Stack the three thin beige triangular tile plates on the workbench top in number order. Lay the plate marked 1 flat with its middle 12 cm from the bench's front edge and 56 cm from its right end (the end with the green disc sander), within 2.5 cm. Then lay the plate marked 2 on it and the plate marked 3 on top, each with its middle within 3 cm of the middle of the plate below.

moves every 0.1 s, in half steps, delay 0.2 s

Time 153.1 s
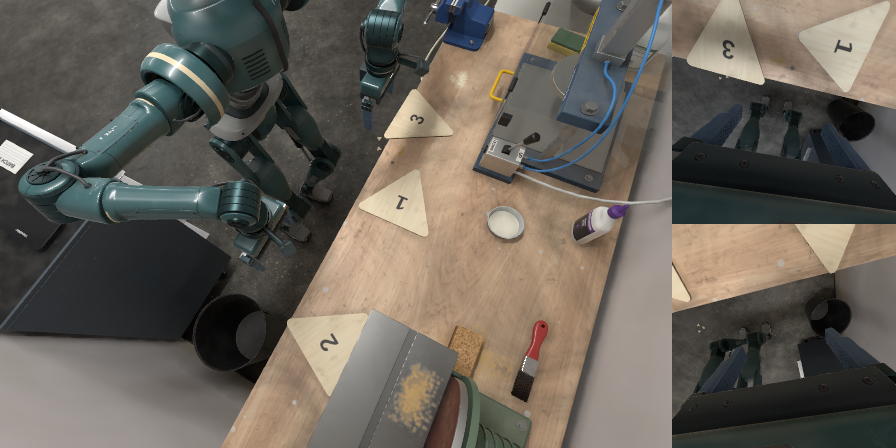C568 R452669305494600500451497413110e377611313 L514667389500600503453502412110e532617463

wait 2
R500504500502504500500
R500508500505510497500
R498512500511516493500
R500518502515522493500
R503524505521528491500e485542495
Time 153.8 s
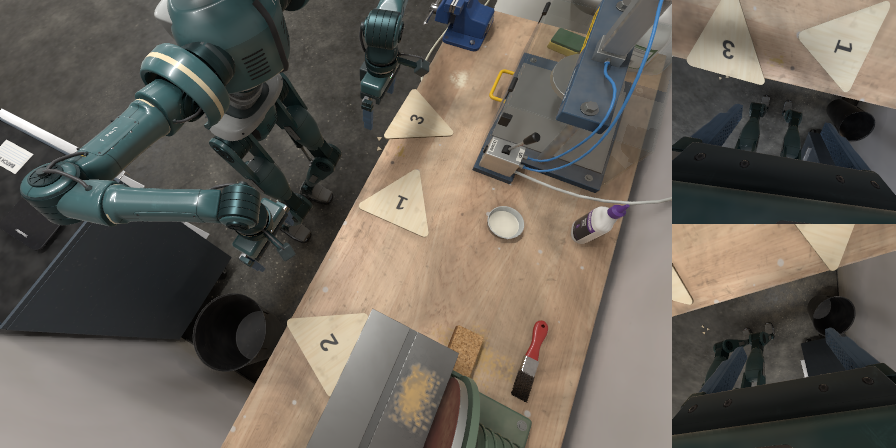C568 R452670305495600502447500415110e376612312 L514667389500600503453502412110e532617463

R508530508524534490500
R513534513528536489500
R519540522535538490500
R531542530539540491500
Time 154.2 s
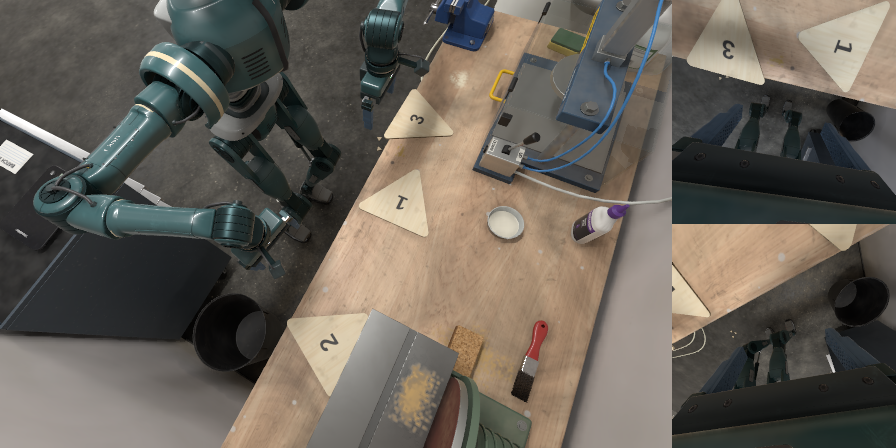C568 R452676306504598518430516430110e373622311 L514667389500600503453502412110e532616463

R544542539543538492500e511594495
R555542553548536495500e526602496
R568536564551532499500e540598497
R579532578554528504500e555592500
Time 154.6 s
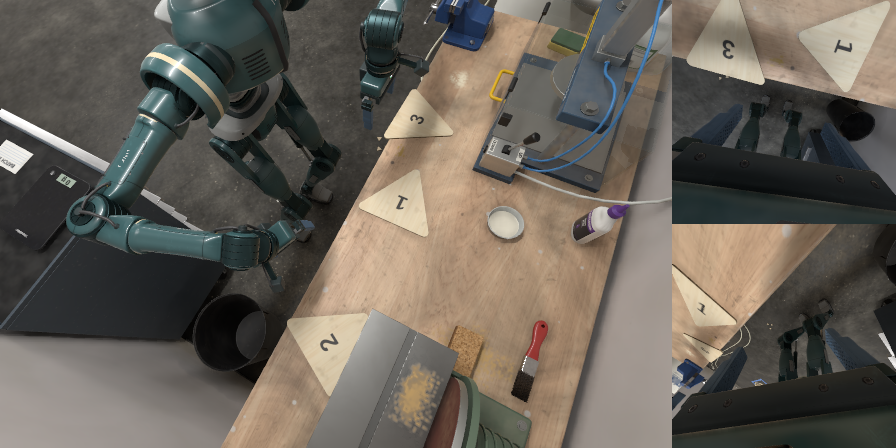C568 R459685313519588543416537460110e373638311 L514667389500600503453502412110e532617463

R591524592555522508500e572590502
R598512605552516513500e588582507
R597504611547508516500e601570510
R592500606532500522500e609550510
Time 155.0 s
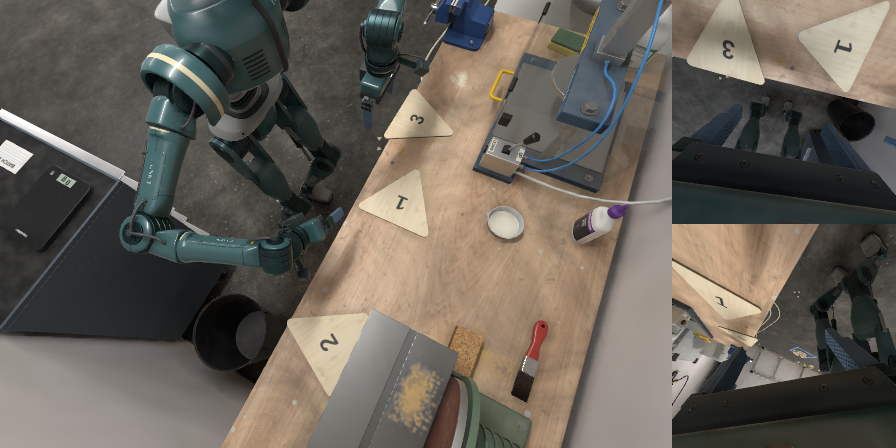C568 R476692330526567570410543493110e385659310 L514667389500600503453502412110e532617463

R581504586510496524500
R568508554487492525500e606500505
R556510528472492523500
R549508509462494521500e591466504
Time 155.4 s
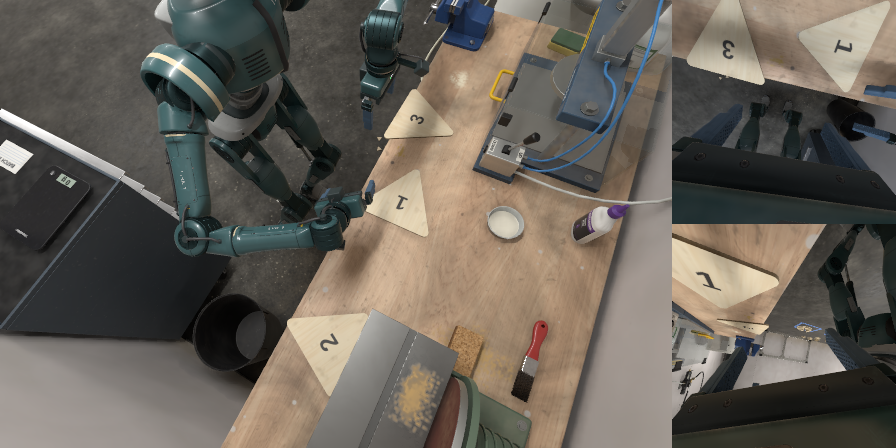C568 R495693350515558580404528499110e407670312 L514667389500600503453502412110e532617463

R547506498457496520500
R546498485453500517500e577450505
R542492476452502513500
R540484466451504509500
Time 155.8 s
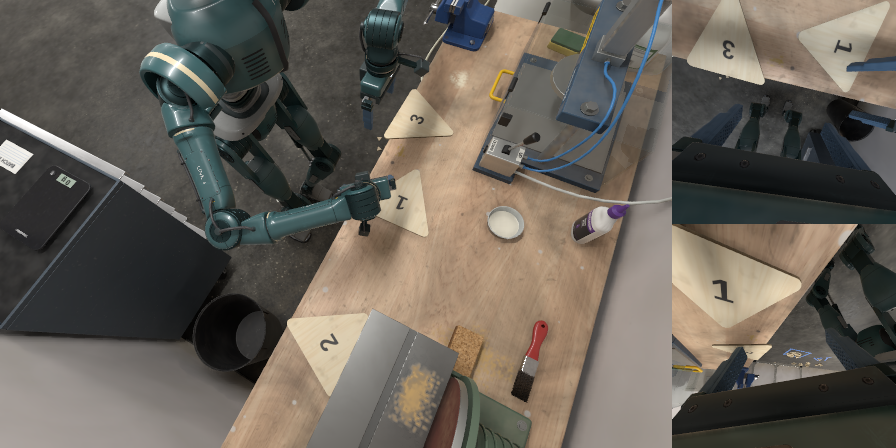C568 R506694352501578562401510489110e428664314 L514667389500600503453502412110e532616463

R535480463455506508500e551446509
R530474462458508505500
R528472463462508503500
R523472468466508502500
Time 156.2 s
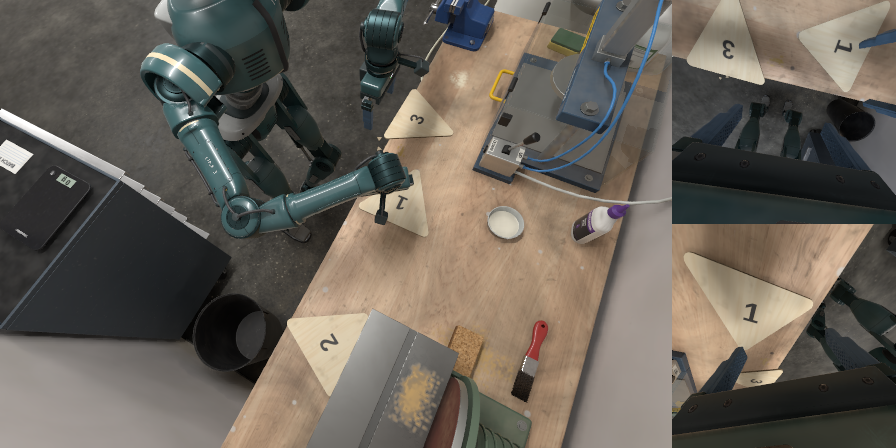C568 R514690345496595532400499491110e441654315 L514667389500600503453502412110e532617463

R519474473471508500500e522462507
R514478480480506501500
R509486486485504499500
R505492493
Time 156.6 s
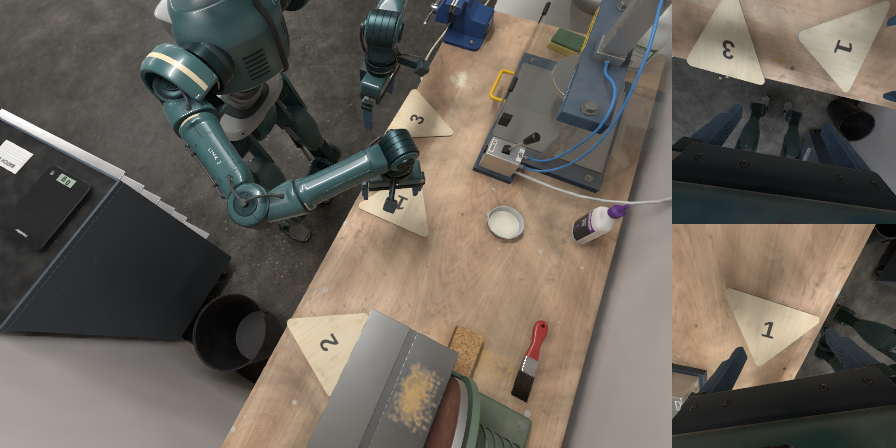C568 R518684340496599510400497497110e447645317 L514667389500600503453502412110e532617463

hold
R500500500500500500500
R500500500
hold
R503504503500500500460
R506512507
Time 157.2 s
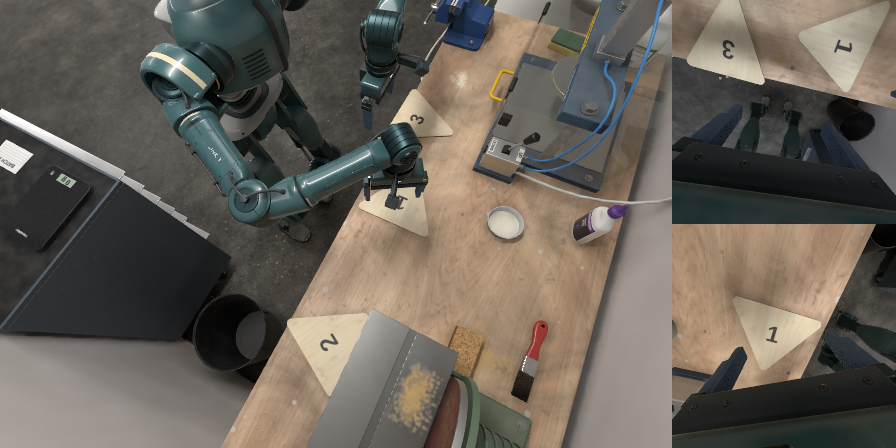C568 R519682338497600505400497499110e449643318 L514667389500600503453502412110e532617463

R511526512
R518538516
R523548519
R523550521
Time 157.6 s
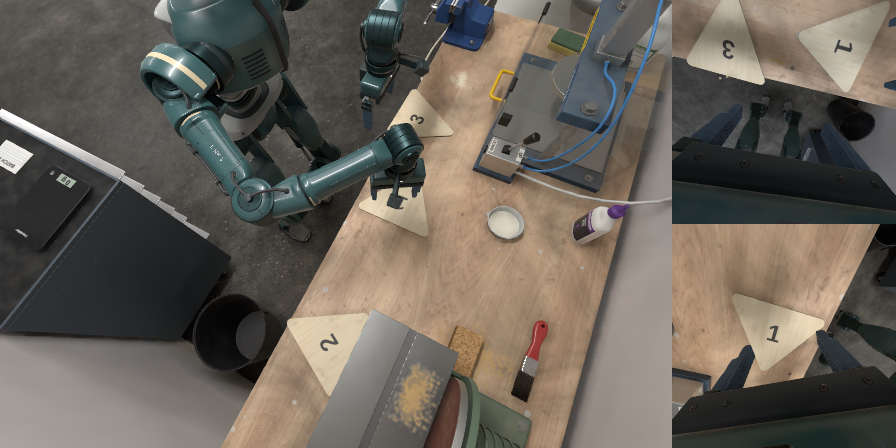C568 R521686340497600505400497499082e450644319 L514667389500600503453502412110e532617463

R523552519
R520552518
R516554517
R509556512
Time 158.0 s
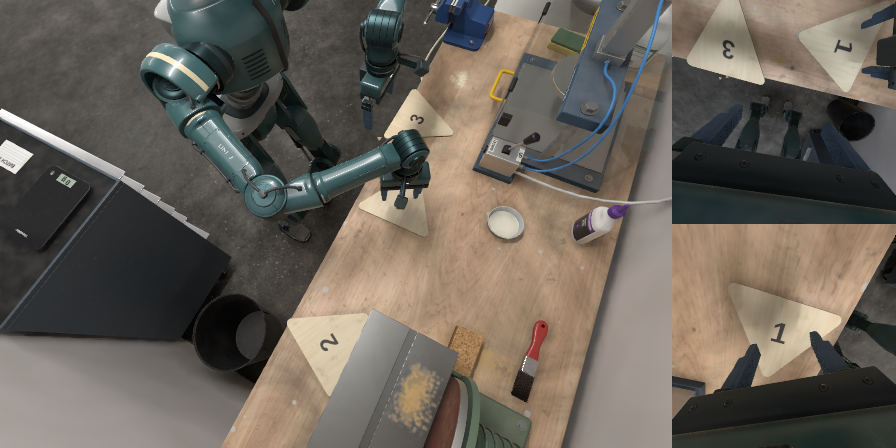C568 R526696344496600505400496499070e454648323 L514667389500600503453502412110e532617463

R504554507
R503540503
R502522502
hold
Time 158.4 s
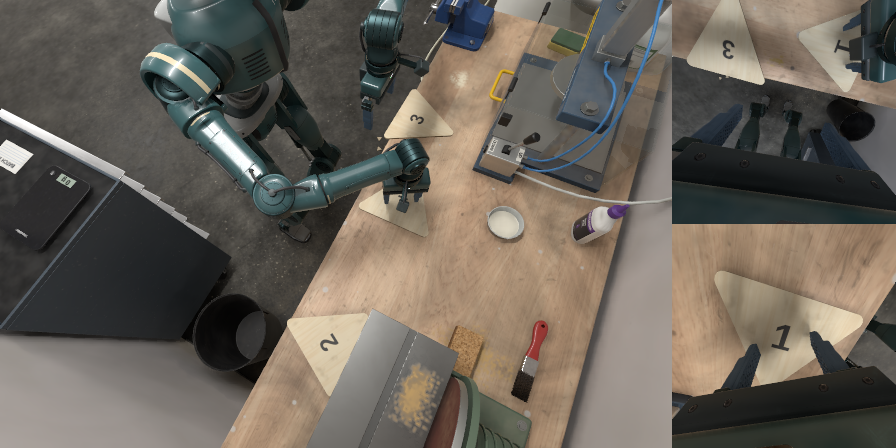C568 R527708346496600505400496499070e456653326 L514667389500600503453502412110e532617463

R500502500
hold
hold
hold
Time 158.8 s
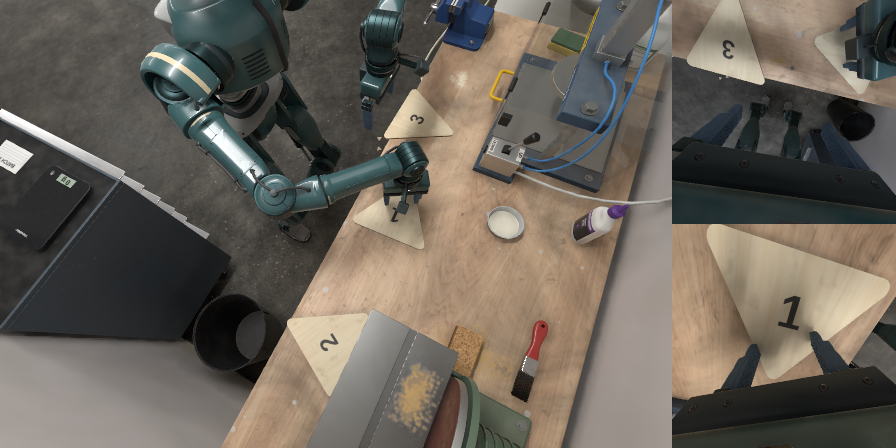C568 R528709347497600505400497499070e456654327 L514667389500600503453502412110e532617463

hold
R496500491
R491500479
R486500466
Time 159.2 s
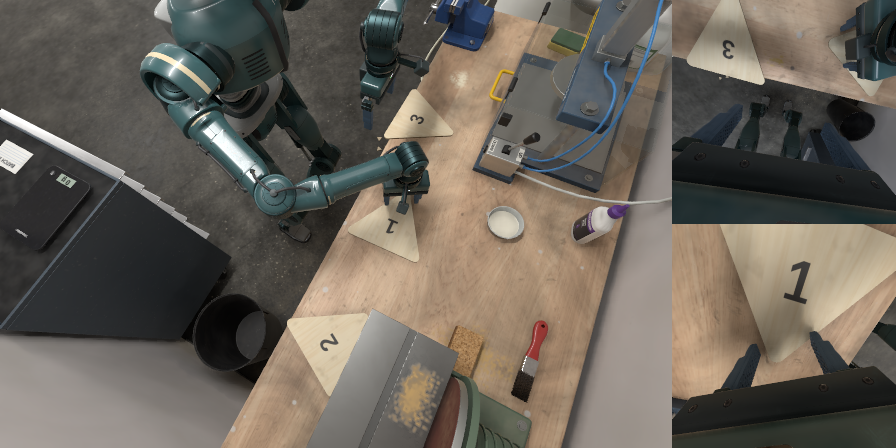C568 R528709346497600505400497499070e456654327 L514667389500600503453502412110e532617463

R482500459
R480500455
R480500455
R480502457
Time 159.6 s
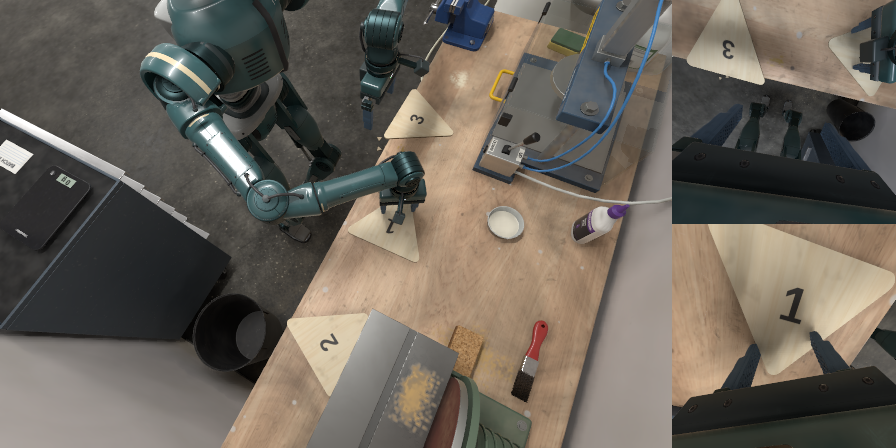C568 R524709339497600505400497499070e453654323 L514667389500600503453502412110e532617463

R481502461
R485502471
R491502479
hold
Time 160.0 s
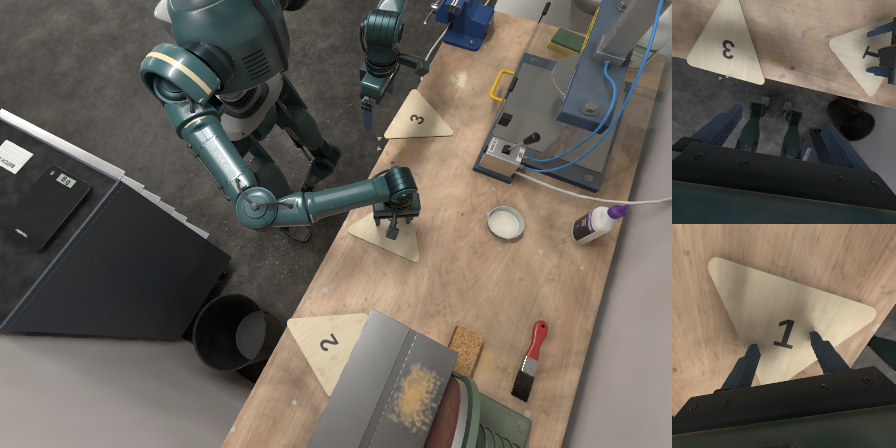C568 R520710331497600505400497499070e447654319 L514667389500600503453502412110e532617463

R499500496
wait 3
R500502500
R500506500
R500508500
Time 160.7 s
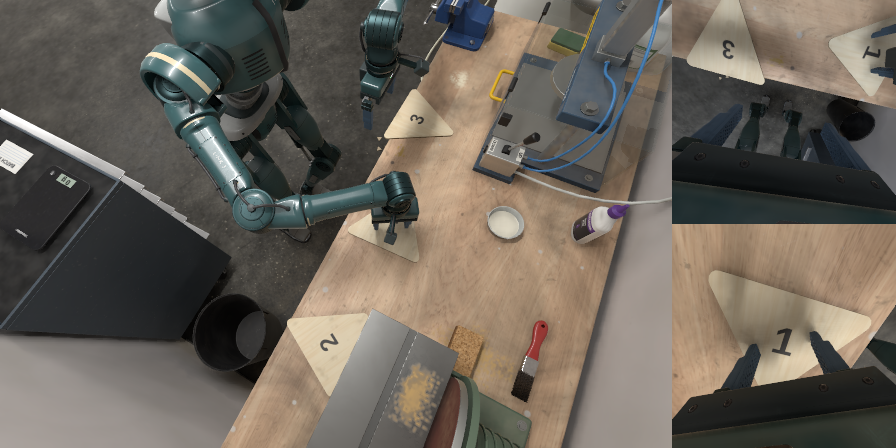C568 R519710329497600505400497499070e446653318 L514667389500600503453502412110e532617463

R500508500
R500506500
R500504500
R500504500
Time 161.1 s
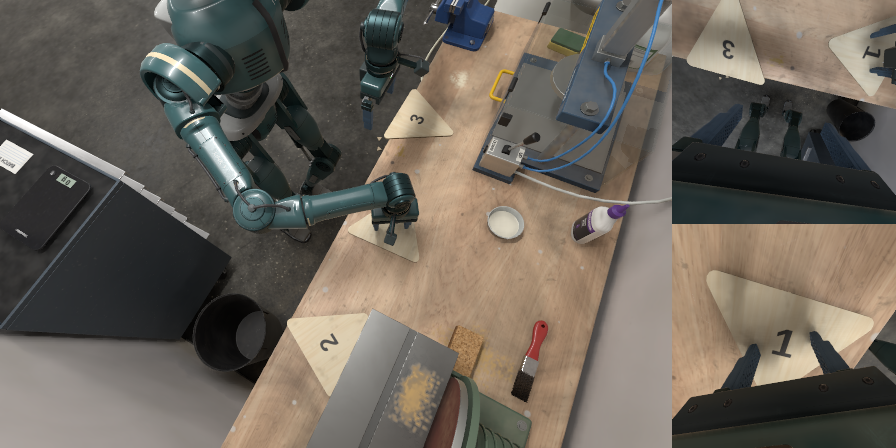C568 R520711329497600505400497499070e446654319 L514667389500600503453502412110e532617463

R502506500
R500506500
R500500500
hold
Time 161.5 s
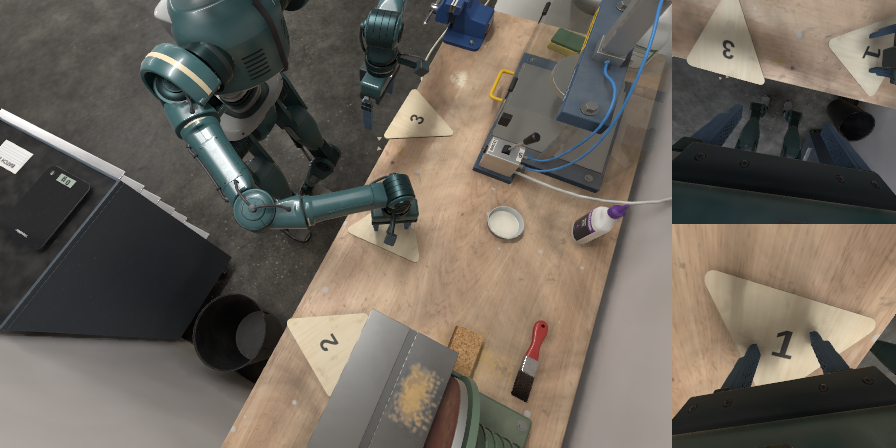C568 R520712329497600505400497499070e446654319 L514667389500600503453502412110e532617463

hold
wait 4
R502502500
R502504500
R500506500
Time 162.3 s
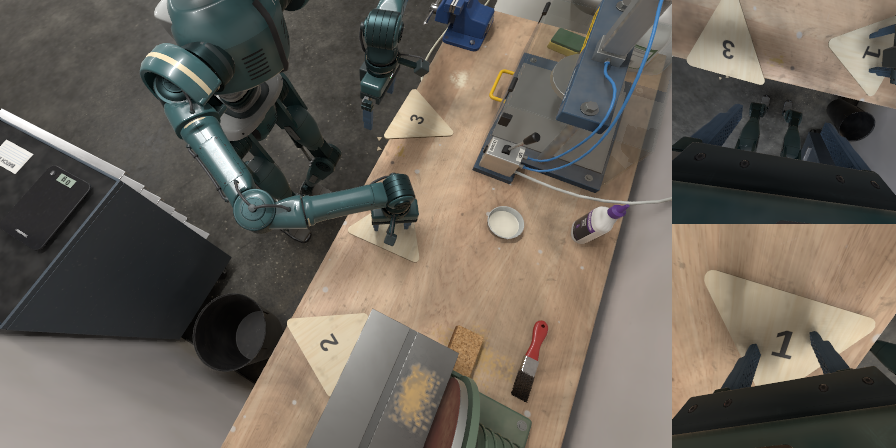C568 R520712329497600505400497499070e446654319 L514667389500600503453502412110e532617463

R500508500
R497508497500502500500
R494508491500506500500
R490506484500508500500
R487508478500510500500
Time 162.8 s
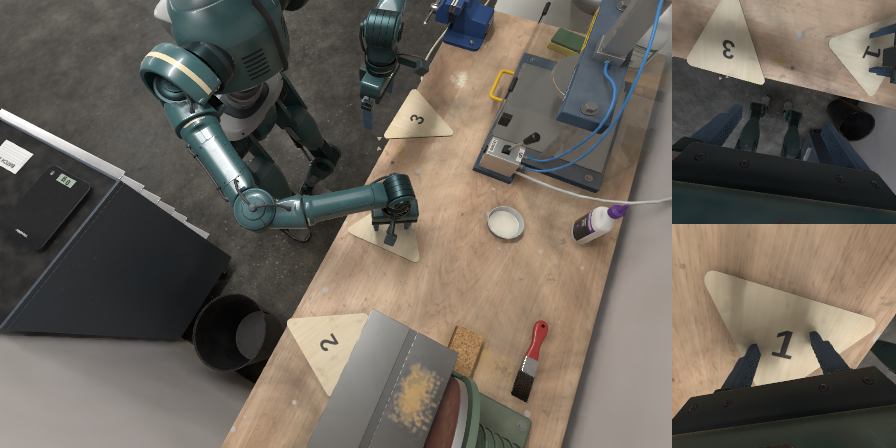C568 R520712329497600505400497500070e446654319 L514667389500600503453502412110e532617463

R487508478500512500500
R487508478500512500500
R484508477500512500500
R484506477500512500500
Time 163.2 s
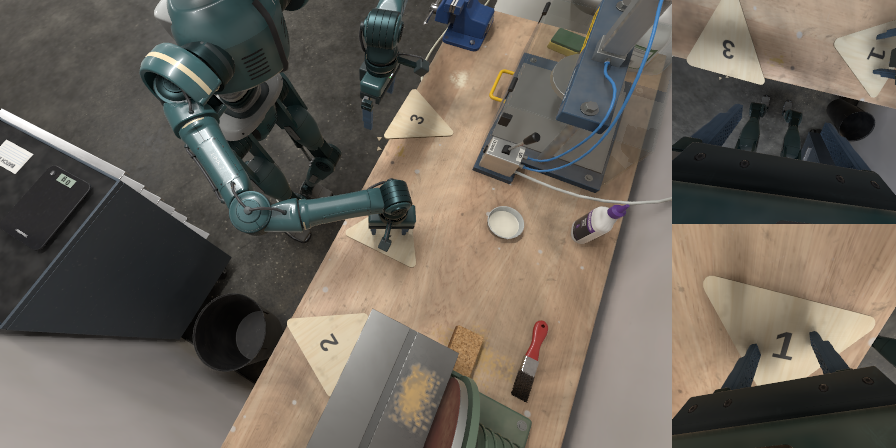C568 R517712325497600505400497508070e444654317 L514667389500600503453502412110e532617463

R484508477500512500500
R487506478500512500500
R486506476500512500500
R486506476500512500500
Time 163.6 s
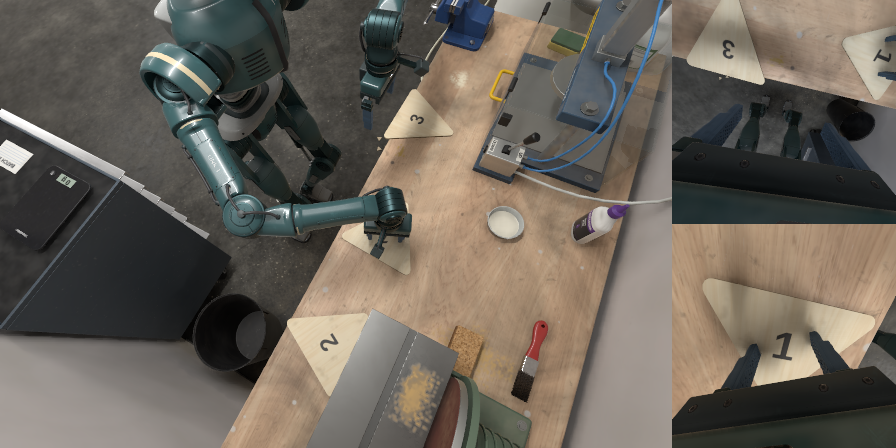C568 R515712321498600506401497516070e441654316 L514667389500600503453502412110e532617463

R487508478500512500500
R486506476500512500500
R487506478500510500500
R486506476500512500500
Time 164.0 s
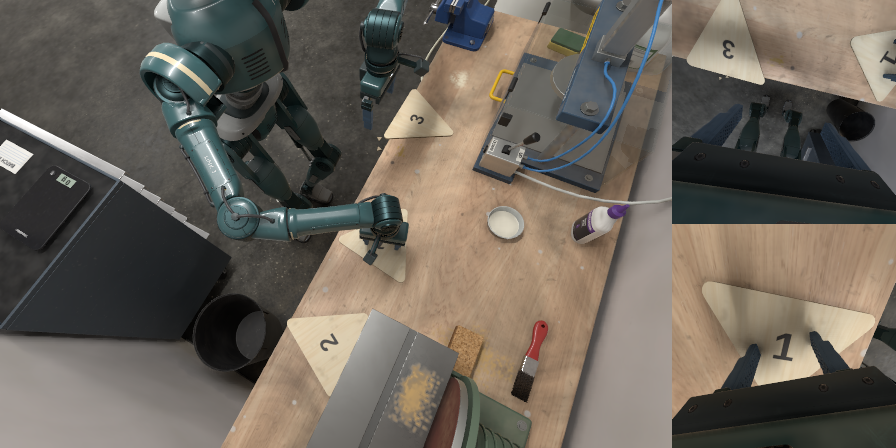C568 R512712316498600506403497524070e438654314 L514667389500600503453502412110e532617463

R484506477500512500500
R484506477500512500500
R487506478500512500500
R487506478500512500500
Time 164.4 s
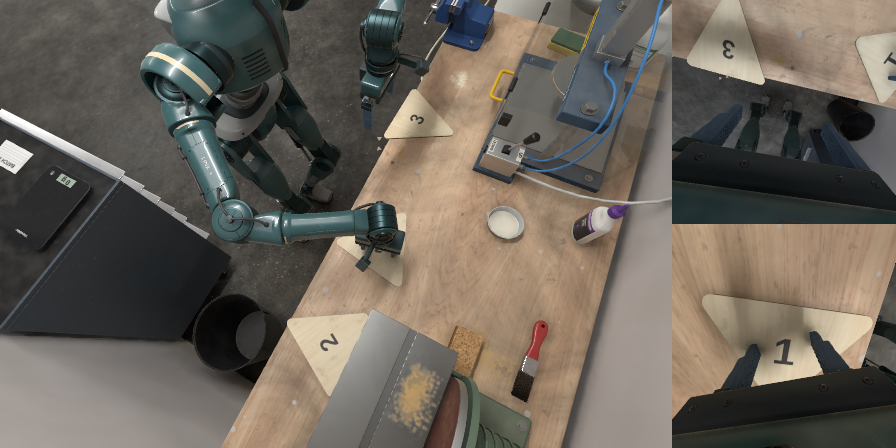C568 R509712312499600506405497532070e436654313 L514667389500600503453502412110e532617463

R487506478500512500500
R487506478500512500500
R487506478500510500500
R487506478500510500500
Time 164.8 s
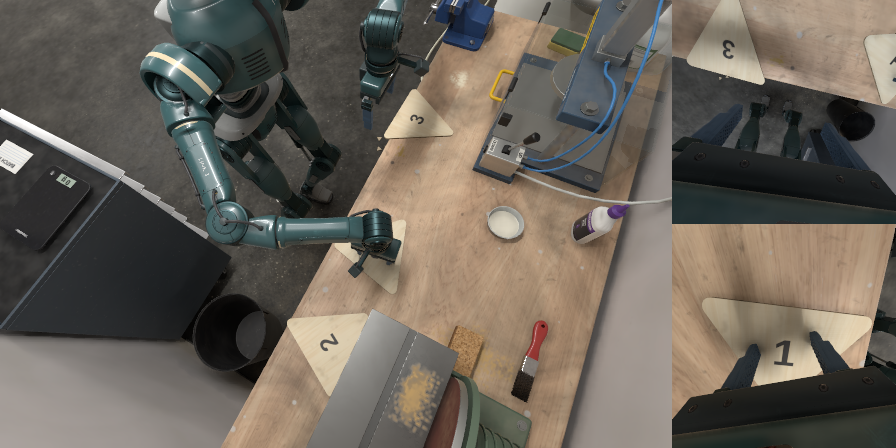C568 R507712308499600507409497540070e433653312 L514667389500600503453502412110e532617463

R487506478500512500500
R487506478500512500500
R490506484500508500500
R493506489500504500500
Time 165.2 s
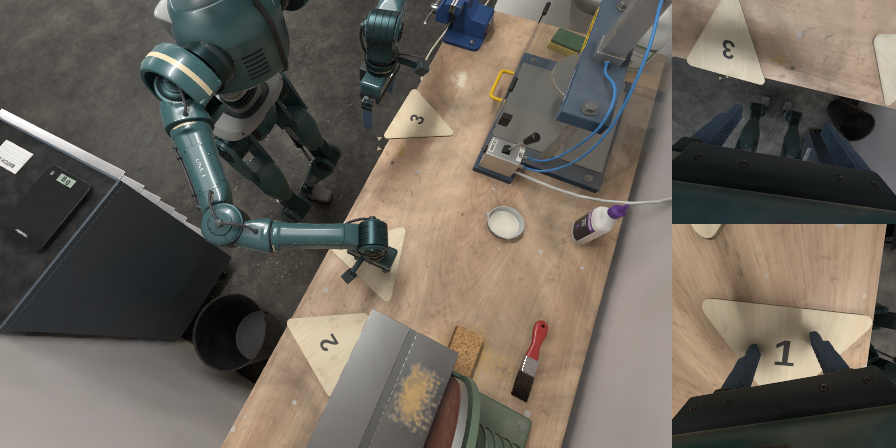C568 R504712304500600507412497548070e431653311 L514667389500600503453502412110e532617463

hold
hold
hold
hold
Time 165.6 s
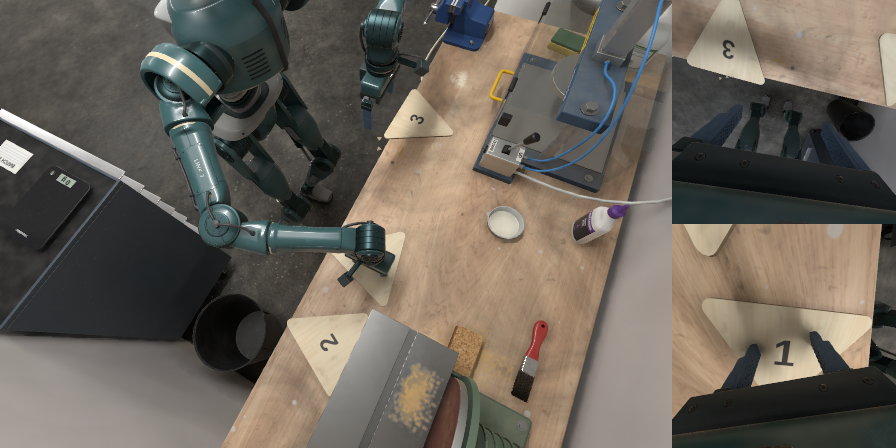C568 R503712302500600507414497550070e430653310 L514667389500600503453502412110e532617463

hold
R500508498
hold
R500510498
R498510498500502500500
R497510497500504500500
R495510495500508502500
R492510492500512502500
R487510489498514502500
R488510492500512502500
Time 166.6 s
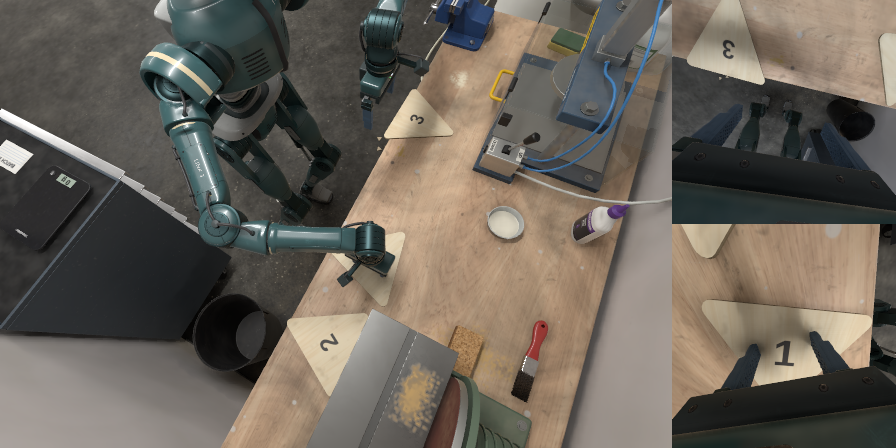C568 R503712302500600507415497552070e430653310 L514667389500600503453502412110e532617463

R488510492500512500500
R490510492500512502500
R490510492500510502500
R493510495500508500500
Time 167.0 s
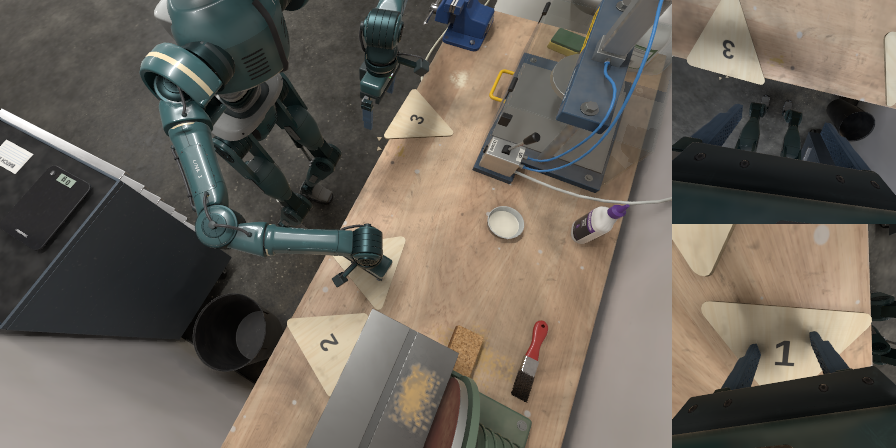C568 R501712300501600506420497560070e428653310 L514667389500600503453502412110e532617463

hold
hold
R500500500
R496492499
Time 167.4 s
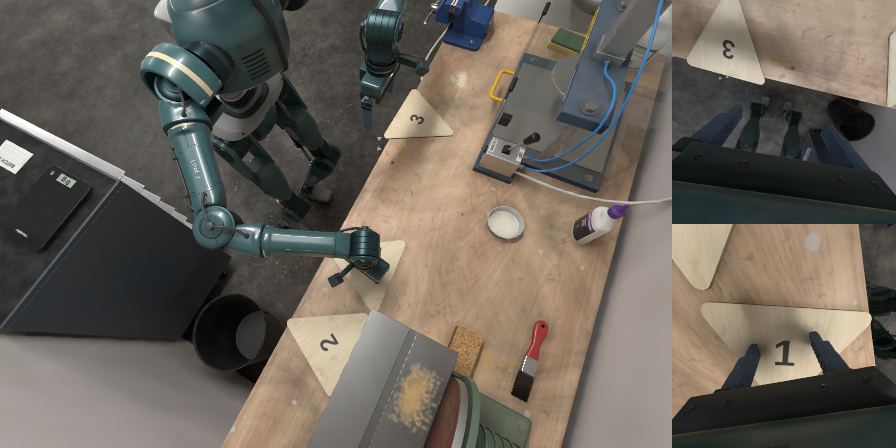C568 R500712299501600507424497564070e427653309 L514667389500600503453502412110e532617463

R491482498500500500460
R476476493500498500500
R460474485500496500500
R448478477500494500500
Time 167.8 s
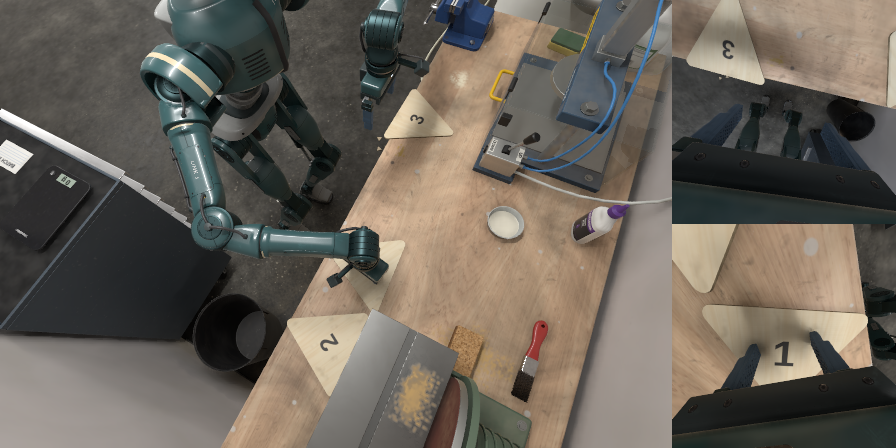C568 R499710299500600506424496564068e426652309 L514667389500600503453502412110e532617463

R447482473500492502474
R453492464500492502500
R463498453500494500500
R467500446500494500500
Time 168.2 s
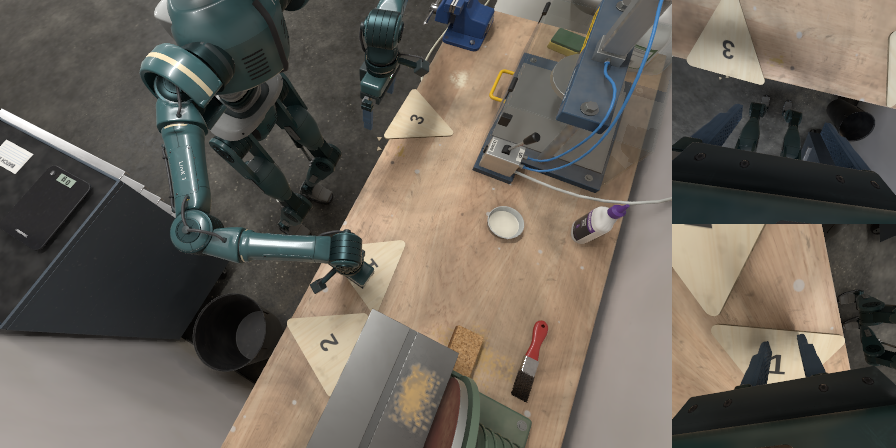C568 R489706295500600506421496561032e417649306 L514667389500600503453502412110e532617463

R467500446500494500500
R467500444500494500500
R467500444500494500500
R469502445498494500500
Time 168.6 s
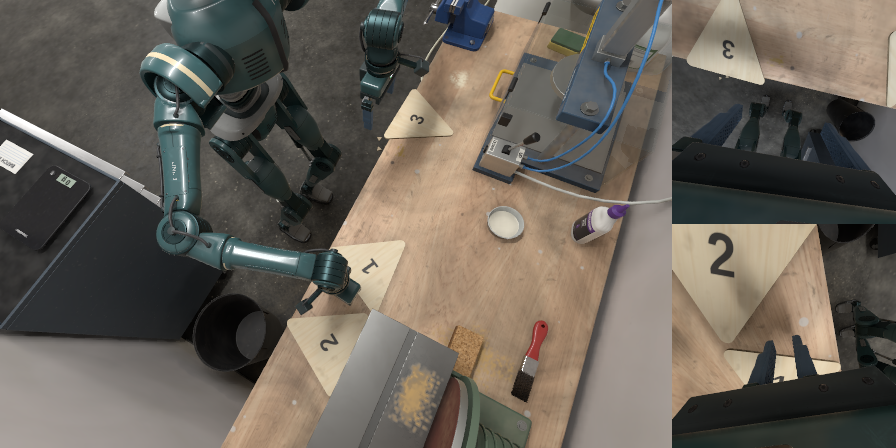C568 R482705284500600506418496557024e411648305 L514667389500600503453502412110e532617463

R467502446498494500500
R467506446500494500500
R470510447500494500500
R476520450500494500500
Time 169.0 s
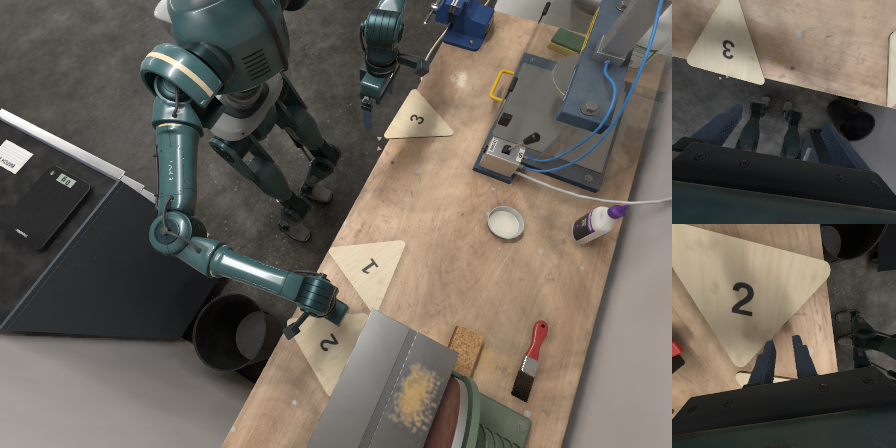C568 R475706273499600506416496554024e409647305 L514667389500600503453502412110e532617463

R479526452500494500500
R483524463
R488516476498498500500
R496508491
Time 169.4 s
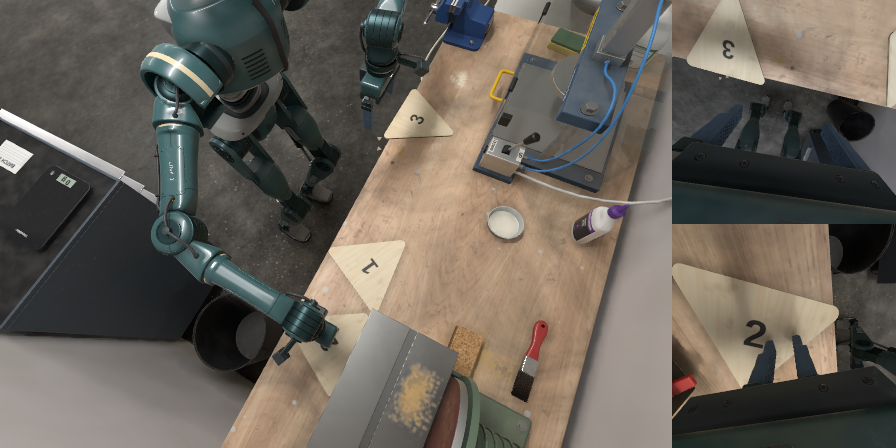C568 R469709262499600507413496550024e410648305 L514667389500600503453502412110e532617463

hold
hold
hold
hold
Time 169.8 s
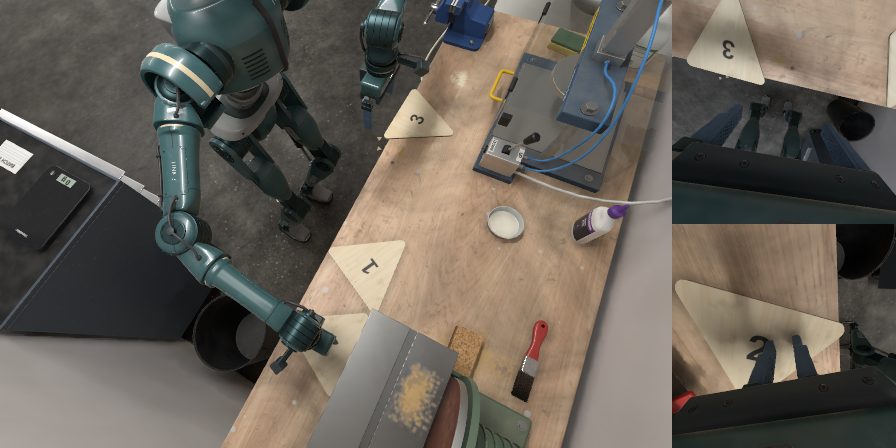C568 R468711259499600506413496549024e411649305 L514667389500600503453502412110e532617463

R500502500
R500506500
R500508500
R500508500
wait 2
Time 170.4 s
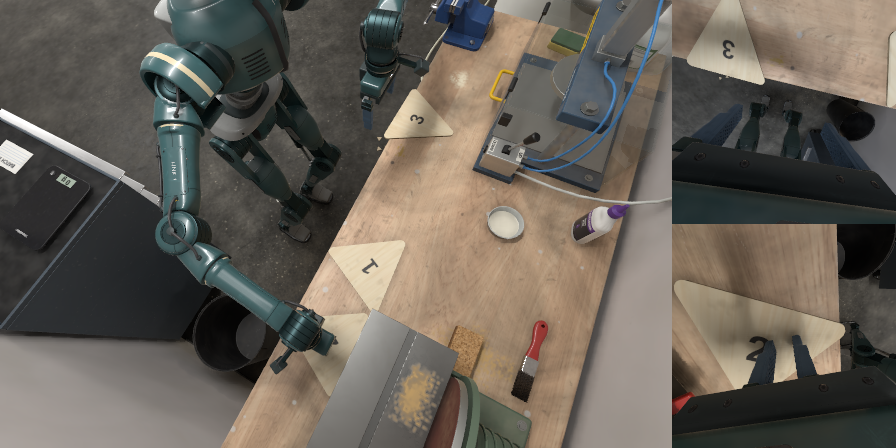C568 R468712259499600505413497549024e411649305 L514667389500600503453502412110e532617463

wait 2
R498508500
R495508503
R489508505
R483508508
R483508508
R483506508
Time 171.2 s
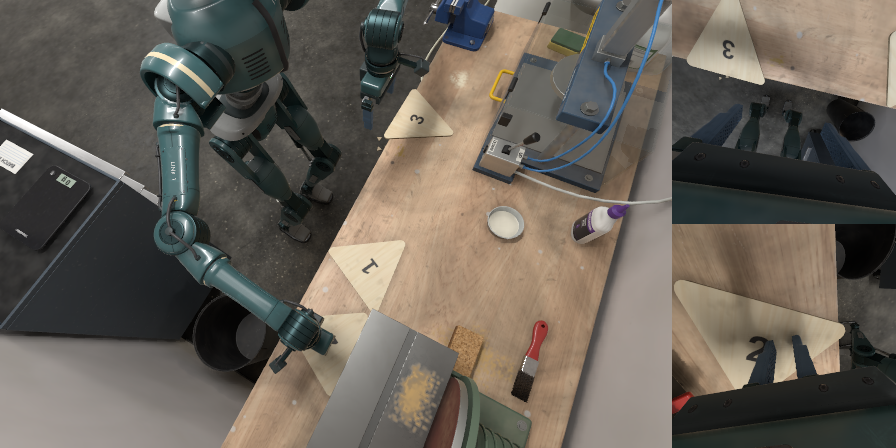C568 R467712259499600506413497549024e410649305 L514667389500600503453502412110e532617463

R483508508
R481508508
R481508508
R483508506
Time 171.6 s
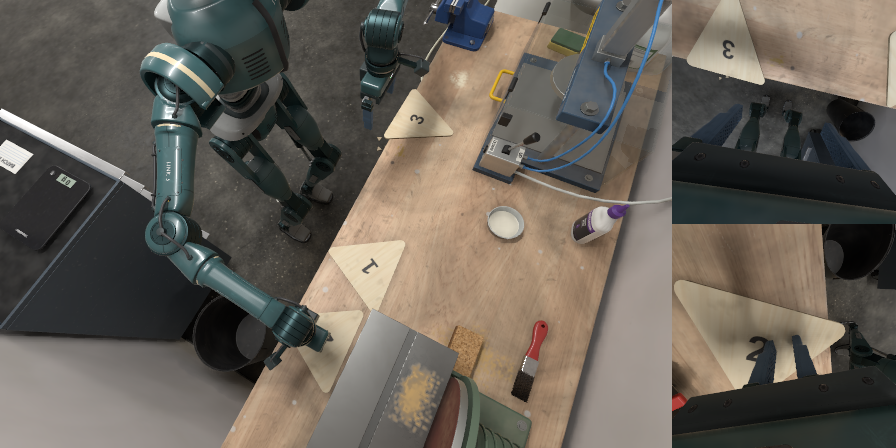C568 R465712261499600506413497549024e405649305 L514667389500600503453502412110e532617463

R483508506
R483508508
R485508506
R489508505
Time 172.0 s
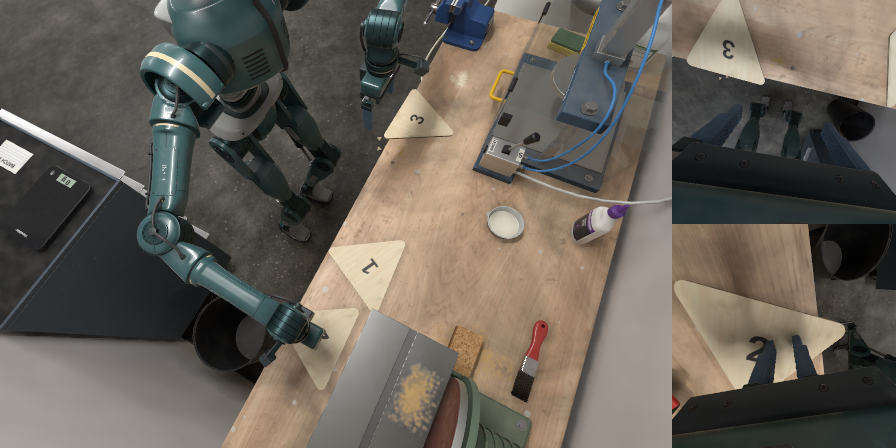C568 R462712262499600506413497549024e402648305 L514667389500600503453502412110e532617463

hold
hold
hold
R496492501
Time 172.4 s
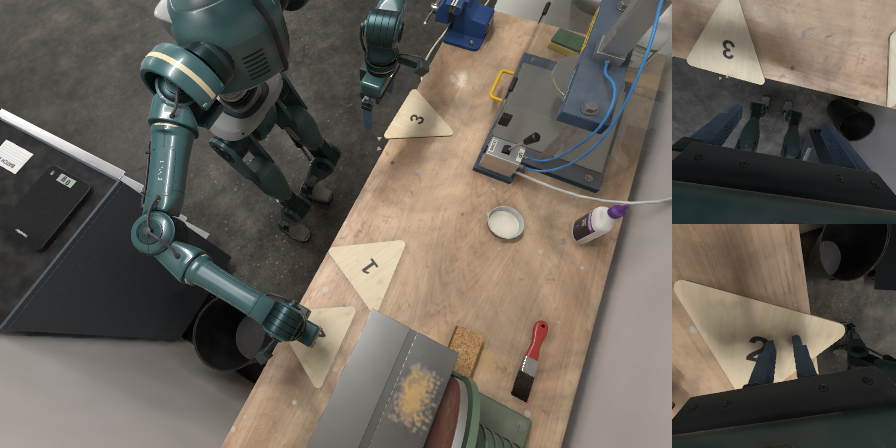C568 R460712263499600506413497549024e400647305 L514667389500600503453502412110e532617463

R494482501500500500516
R490470502496500493500
R487470507493500485500
R483476508489500480500
R481482508488500476500
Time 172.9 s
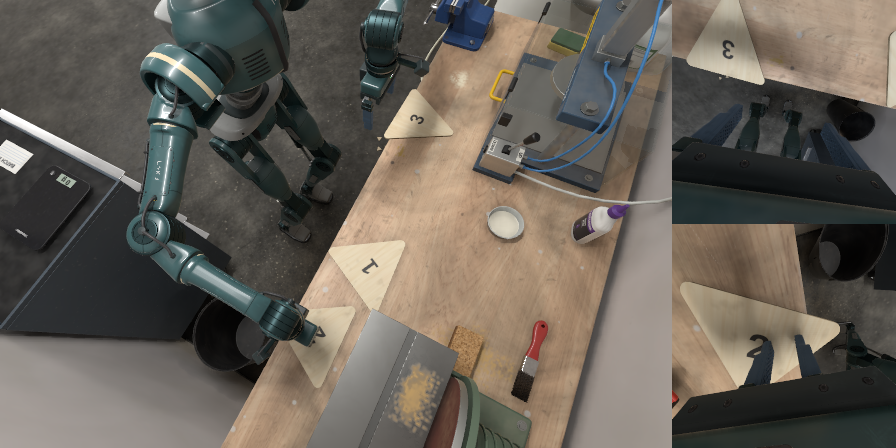C568 R459709263501600505413498549035e397646305 L514667389500600503453502412110e532617463

R479484509487500472500
R479484509487500472500
R477486509486500473500
R478486511486500473500
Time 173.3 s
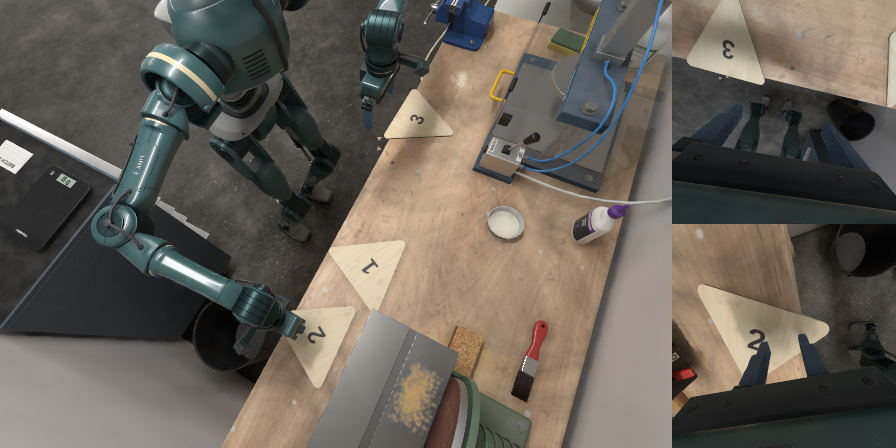C568 R455704265518598496414518548040e381640308 L514667389500600503453502412110e532617463

R478490513486500473500
R480496513488500474500
R480500511487498472500
R480502511486500473500
